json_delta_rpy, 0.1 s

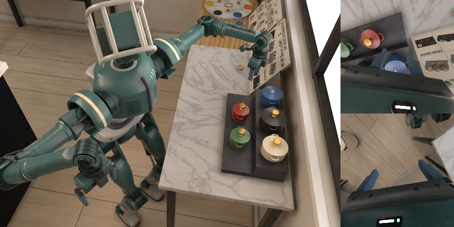R 275 -381 324, 0 0 -100, 0 100 0, 110. L 354 554 222, 0 0 -100, -1 100 0, 56. Base. Camera 737 -598 1216, -41 52 -75, 78 63 1

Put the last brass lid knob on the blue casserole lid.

{"left": {"position": {"x": -14.3, "y": 15.2, "z": -3.4}, "rotation": {"roll": 0.1, "pitch": 0.2, "yaw": 2.8}}}
